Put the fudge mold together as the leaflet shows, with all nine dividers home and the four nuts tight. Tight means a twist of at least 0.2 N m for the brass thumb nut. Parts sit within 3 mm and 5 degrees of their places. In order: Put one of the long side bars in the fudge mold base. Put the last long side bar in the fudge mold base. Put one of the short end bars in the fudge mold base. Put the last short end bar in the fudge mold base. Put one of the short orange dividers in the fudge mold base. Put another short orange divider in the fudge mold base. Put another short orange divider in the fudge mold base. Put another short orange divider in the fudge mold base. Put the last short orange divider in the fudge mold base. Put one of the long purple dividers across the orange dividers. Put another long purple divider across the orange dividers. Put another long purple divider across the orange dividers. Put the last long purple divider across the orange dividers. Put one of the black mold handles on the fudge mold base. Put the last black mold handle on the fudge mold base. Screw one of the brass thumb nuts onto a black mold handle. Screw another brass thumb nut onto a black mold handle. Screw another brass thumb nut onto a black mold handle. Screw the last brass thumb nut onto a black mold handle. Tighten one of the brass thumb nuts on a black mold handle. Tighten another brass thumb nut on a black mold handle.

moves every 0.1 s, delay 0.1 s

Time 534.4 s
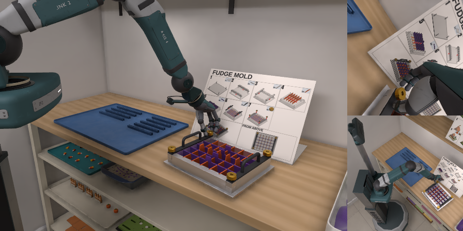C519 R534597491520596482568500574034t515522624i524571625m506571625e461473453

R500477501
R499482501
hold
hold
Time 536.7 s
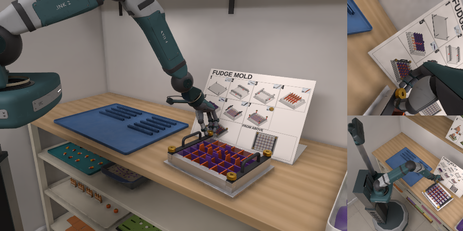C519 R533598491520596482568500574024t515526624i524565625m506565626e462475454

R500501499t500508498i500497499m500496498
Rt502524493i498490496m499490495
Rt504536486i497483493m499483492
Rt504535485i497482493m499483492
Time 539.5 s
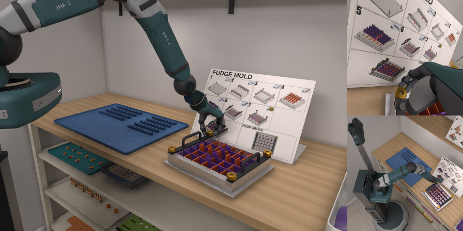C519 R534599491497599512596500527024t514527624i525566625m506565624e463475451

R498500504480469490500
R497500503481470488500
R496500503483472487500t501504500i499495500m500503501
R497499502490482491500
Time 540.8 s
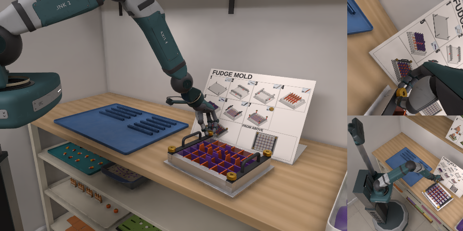C519 R533599491519596482568500573018t515531624i526563625m506565624e462475454

R502499500507512506500
R503499499509515507500
R503499498509515507500
R503499498509516507500
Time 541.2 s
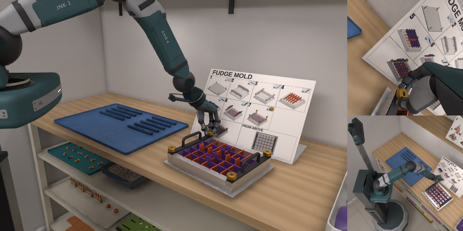C519 R533599492508599490580500560018t512531624i523562626m507565624e462475453

R503499498509516506500
R502499497510516506500
R502500497510516505500
R502500497510516504500
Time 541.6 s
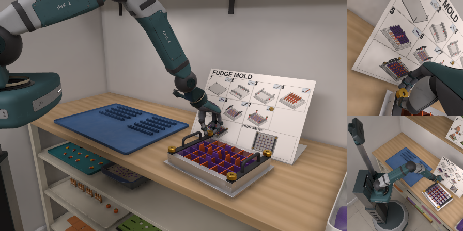C519 R533599492499600503591500540018t511531624i523562626m507565624e463475452

R501500497510515504500t510538481
R501500497508512503500
R501500498506508502500
R501500498505507501500
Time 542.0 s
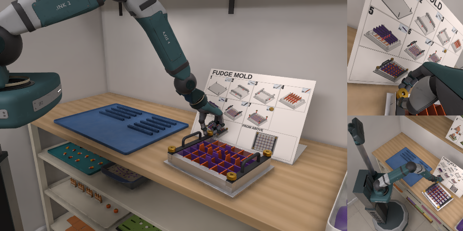C519 R533599491496599514597500525018t511531624i523562626m507565624e463475451

R501500498504506501500
R501500498504506501500
R501500498504506501500
hold
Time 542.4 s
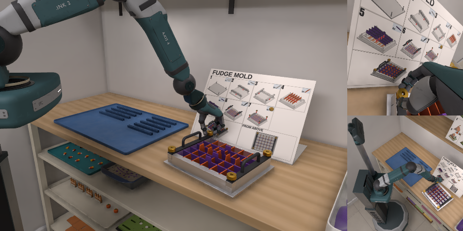C519 R534599491496598520598500518018t511531624i523562626m507565624e463475451

Rt512538481i498480491
hold
hold
Rt506521493i497490497m499491497
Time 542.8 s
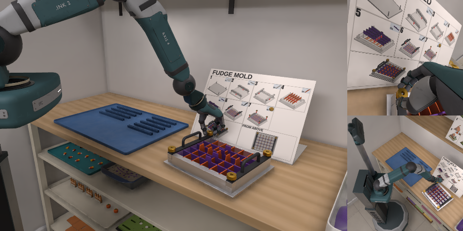C519 R534599491496598520599500517017t512531624i526561625m507565624e463475451

Rt499500500i498500500m500499500
Rt499498500i499503500m500502500
R500500500499499500500t499497500i499504500m500504500
R500500501492489498500
R501499503484477495500
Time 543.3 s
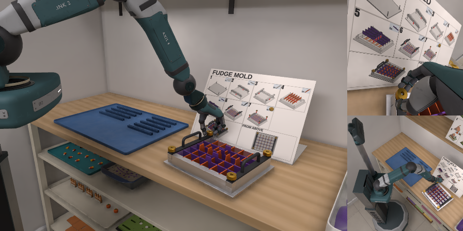C519 R534599491496598519598500519024t511527624i525565626m507568624e463475451

R500499504480471492500i499501500m500498500
R498499504480469490500t500500499m500496500
R497500503481469488500
R497501503483472487500t504505501i500494500m499497501
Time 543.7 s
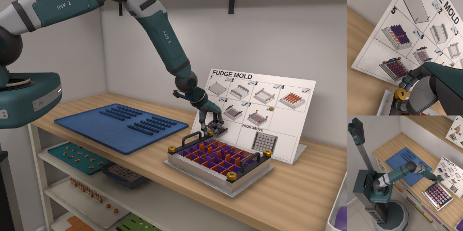C519 R534598491507599491582500558025t511526624i524566626m507566624e462475453

R497500502490482491500t504499501m499497501
Ri500493500m499496501
Ri500498499m500495500
R500501500t501511498i499493498m500497499
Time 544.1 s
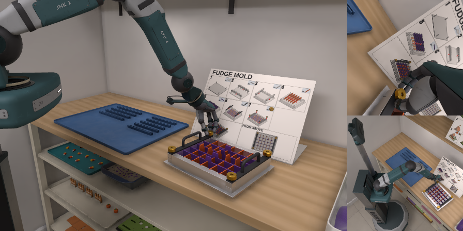C519 R534598492520596482567500574023t514525625i524563627m506563626e462475454

Rt502527492i498487495m499491495
Rt504540483i497480492m499485491
Rt505541481i496478491m499483491
Rm499482491
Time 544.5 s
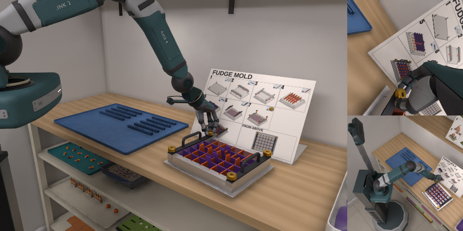C519 R534599491520596482568500574018t514529624i525561626m506562625e462475454

R500500500500501501500t505540481
R501500500503506504500
R502500499507512506500
R502499498508515507500
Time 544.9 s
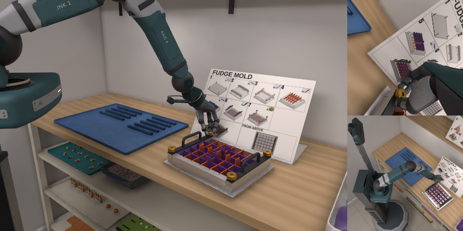C519 R534599492515597484572500570017t513529624i525560625m505562625e462475453

R502499498509515507500
R502499498509515506500
R502499497509515506500
R502499497509516506500
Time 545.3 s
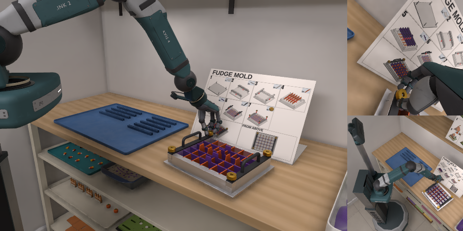C519 R534599492504600495585500553016t509530624i525560625m505562625e462475452

R501499497510516505500t512539481
R501499497510516504500
R502499496510515504500
R501499497508512503500
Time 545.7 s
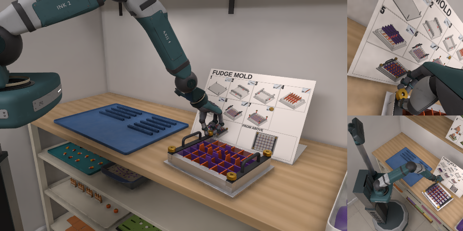C519 R534599491497600509595500532015t507531623i525559625m505563625e463475451

R501500498506508501500t516538482i495480491m500481491
R501500498504506501500
R501500498504505501500
R501500499504505501500t517537482i493480490m500480490
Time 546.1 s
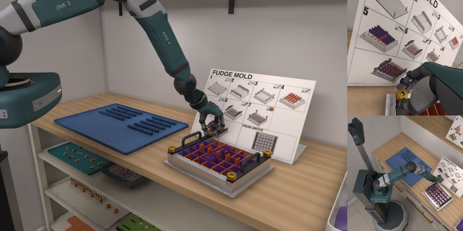C519 R534599491496599517598500522014t507532623i527558625m505563625e463475451

R501499499504505501500
Rt518537482i491479490
R500499501
R500499501501501499500t518538481i489479489
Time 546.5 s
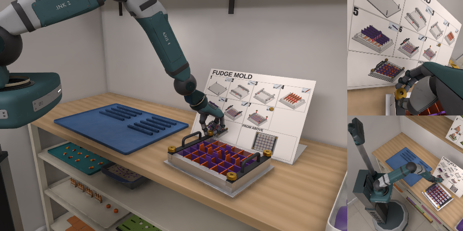C519 R534599491496598520599501517014t508531623i528559625m509563625e463475450

hold
hold
R500499501t515530489i494482492m497485493
Rt505511497i497494498m498495498
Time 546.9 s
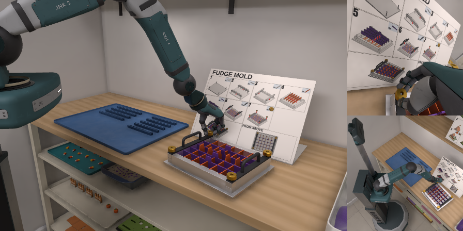C519 R534598491497598521599500516015t509531623i528559626m508563625e463475450

Rt499499500i499502500m500501500
R501500501499498500500t500497500i500504500m501503500
R501500502491488498500t501495500i500505500m502505500
R500500504484477495500t505497500i500507499m500506500
R498500504481471492500t507498501i497505500m498503501
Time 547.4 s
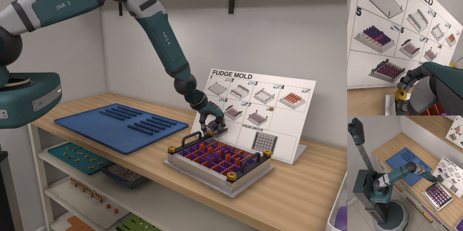C519 R534598491497599512596500528024t508526623i528564626m509567625e463475451

R497500503480470490500t508500501m498499501
R497500502481469488500t505501501i497500500
R496500502483472487500t502505500i498494500m499494500
R497500502490482491500t500505500m499494500
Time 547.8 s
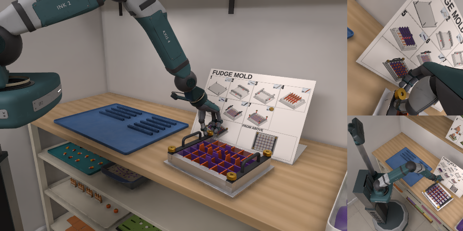C519 R534598491513598486575500566027t516525624i524567625m507567626e462475453

R498500501496493497500t500505500i500495500m499494500
Rt500507498i500497499m500496498
Rt502523492i499490496m500490495
Rt504536484i497483493m499484491
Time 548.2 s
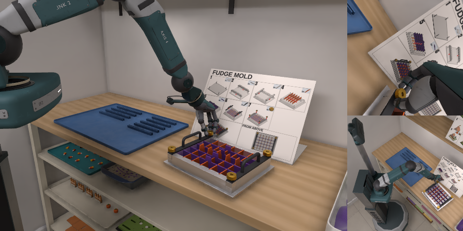C519 R534599491520596482568500574019t516529624i524563625m507563625e462475454

R500500500t504539481i497481492m499481490
Ri496480493
Rm499481491
R500500500501501500500
R501499500504506503500i497480492
R502499499506512506500
